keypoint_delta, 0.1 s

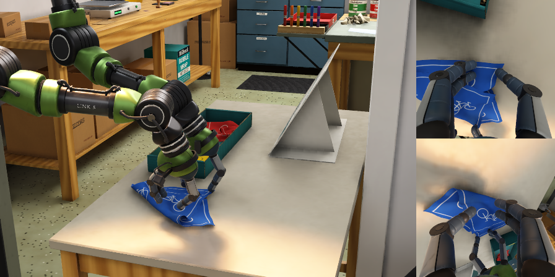R -92 572 1197, -18 93 33, -89 -30 35, 32, tips 0 -25 145, 12 24 146, -12 24 147. L -26 604 1343, -1 100 0, 98 1 -20, 33, tips 0 26 145, 12 -24 146, -12 -24 147. Base. Camera 621, 0 34 94, 100 1 0

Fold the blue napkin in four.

R519497506518506473505515472t500500500i500500500m500500500 L500502500504500499495499501t500502500i500500500m500499500 B500500500
